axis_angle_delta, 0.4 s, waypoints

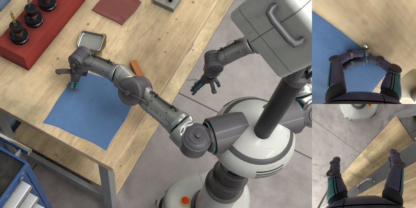R 274 30 905, 0 0 -100, 0 100 0, 83, tips 0 -50 96, 8 49 97, -8 49 97. L 419 484 902, 10 25 -96, 98 -18 5, 6, tips 0 11 84, 8 -6 85, -8 -6 85. Camera -440 510 2334, 43 -18 -88, -29 -96 5

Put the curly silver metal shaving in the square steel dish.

right position: 0.0 0.0 0.0
left position: 0.1 0.0 -0.1; rotation: 0.46 0.11 0.88 0.2; gripper: 2.2; thumb: 0.0 0.5 0.0; index: 0.0 -1.1 0.0; middle: 0.0 -1.0 0.0
